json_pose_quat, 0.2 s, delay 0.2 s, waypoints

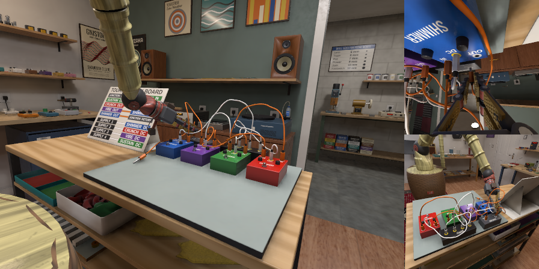R 806 315 98, 85 -28 -46, 31 95 0, 12. Camera 120 -207 253, 81 55 -20, 57 -82 4
{"arm": {"position": [0.806, 0.315, 0.098], "rotation": [0.516, 0.134, 0.842, -0.082], "gripper": 0.012}}

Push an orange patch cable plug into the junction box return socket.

{"arm": {"position": [0.804, 0.314, 0.074], "rotation": [0.508, 0.132, 0.847, -0.080], "gripper": 0.007}}
